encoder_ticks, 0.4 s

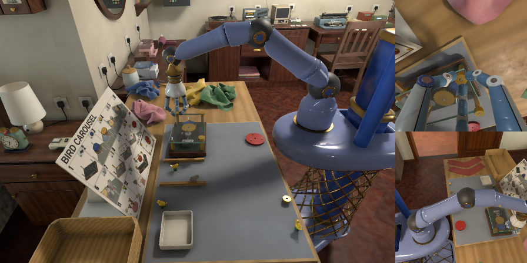R joints 4 48 -5 64 4 68 138, 645 -69 98, 1 0 -100, -84 -54 -1, 17, tips 0 -18 146, 15 8 145, -11 11 145. Torso joints 514. Base. Camera 556 849 648, 0 -81 -58, -100 2 -3
2096,2591,1993,2775,2094,2824,3624,17,0,-18,146,15,8,145,-11,11,145,514,0,0,2048

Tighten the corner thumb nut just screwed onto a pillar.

2088,2594,1976,2767,2107,2831,3693,2,0,2,135,-8,-2,131,4,-15,128,514,0,0,2048
